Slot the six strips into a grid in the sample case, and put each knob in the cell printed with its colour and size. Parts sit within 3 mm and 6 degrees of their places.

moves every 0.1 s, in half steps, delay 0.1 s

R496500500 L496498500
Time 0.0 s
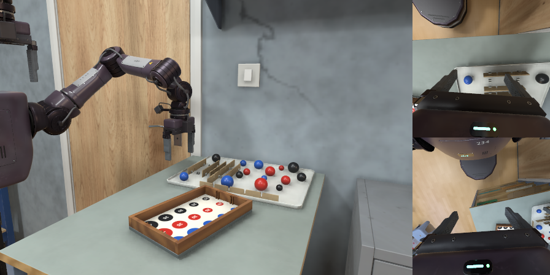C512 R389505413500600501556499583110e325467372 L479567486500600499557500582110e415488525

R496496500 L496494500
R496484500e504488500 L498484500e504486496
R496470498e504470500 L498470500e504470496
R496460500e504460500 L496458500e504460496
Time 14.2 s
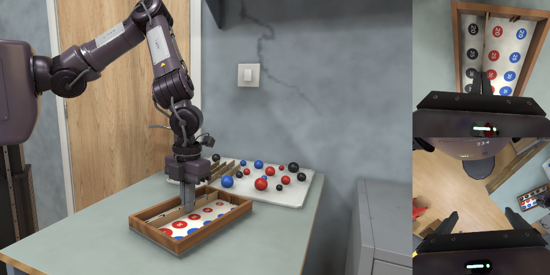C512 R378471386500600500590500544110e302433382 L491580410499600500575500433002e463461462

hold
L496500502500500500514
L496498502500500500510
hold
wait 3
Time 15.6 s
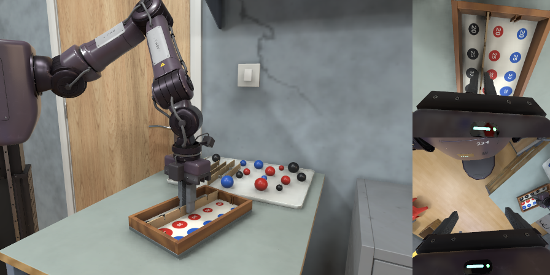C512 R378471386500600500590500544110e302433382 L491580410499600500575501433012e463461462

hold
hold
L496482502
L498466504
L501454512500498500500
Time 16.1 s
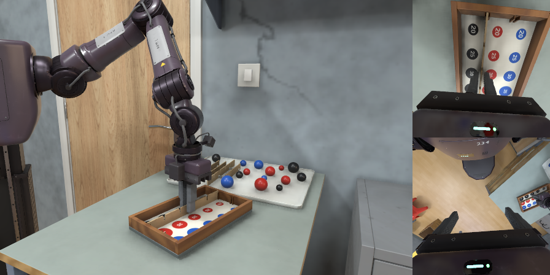C512 R378471386500600500590500544110e302433382 L491576410499600500575500433012e462459463

L504446526500496500503
L512454555500494500500e479476541
L520470582500492500500e478482551
L527484596500490500500e480490553
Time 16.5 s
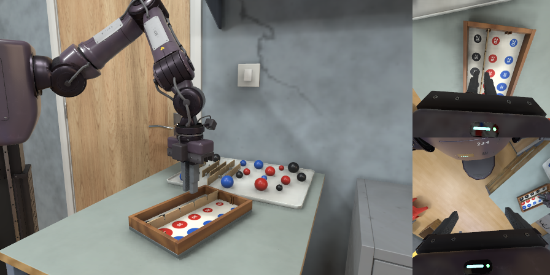C512 R378471386500600501590499544110e302433382 L494567421499600499578500437012e457454474

L529494602500490500503
L531498602502490500496
L531498602502490500500
L529496600500490500500
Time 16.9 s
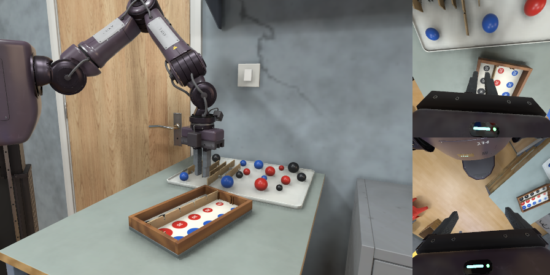C512 R378471387500600500590500544110e302433382 L501567441499600500582501442015e453453485

L527496598500490500506
L529496600502492500500
L529498600502492498500
L528502594500490498500e497502510
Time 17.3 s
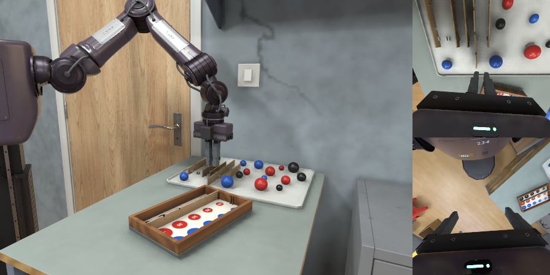C512 R378471386500600501590499544110e302433382 L509566466499600500586501449011e449453490

L526504584500490500500
L521508570500494500500
L512514553500496500500
L508516537502496498500
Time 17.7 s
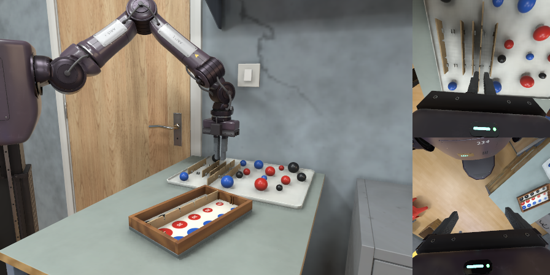C512 R378471386500600500590500544110e302433382 L515569482499600499589501454011e450455492

L504518522500496498500
L501516512
L500510504
L498504502
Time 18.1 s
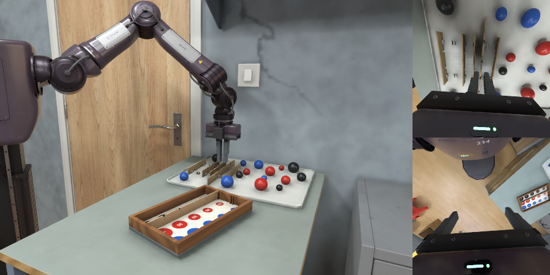C512 R378471386500600500590500544110e302433382 L516572485499600499590500455011e452457493

hold
hold
L496508502
L498518504
